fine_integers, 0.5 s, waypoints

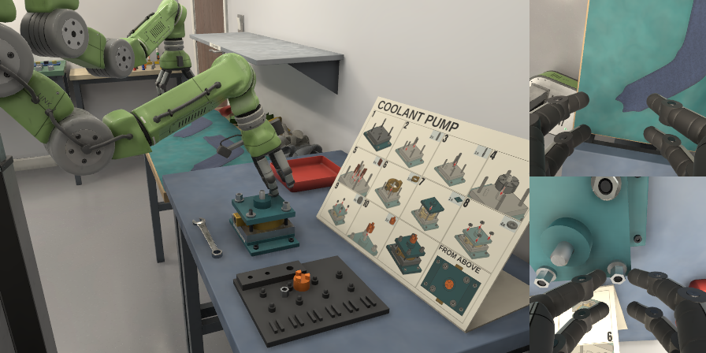R 524 -8 96, 36 5 -93, -14 99 0, 20, tips 19 -18 147, 18 18 147, -18 17 146, -18 -17 147. L 296 561 170, 0 0 -100, 92 39 0, 55, tips 19 35 146, 18 -36 146, -18 -35 147, -18 35 146. Base. Camera 369 -899 481, 13 92 -38, 99 -14 -1
52365,-776,9557,-1955,27586,366,1995,1858,-1822,14693,1842,1773,14669,-1842,1676,14636,-1842,-1707,14661,29591,56059,16984,17395,26157,-17,5470,1867,3506,14623,1842,-3564,14640,-1842,-3514,14660,-1842,3527,14612,0,0,0

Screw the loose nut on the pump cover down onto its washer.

51412,403,9536,-16691,22654,3267,1953,1858,-1805,14699,1842,1788,14664,-1842,1730,14639,-1842,-1794,14644,29557,56074,16998,17398,26160,-10,5466,1871,3485,14619,1842,-3619,14630,-1842,-3489,14656,-1842,3538,14617,13,-9,0
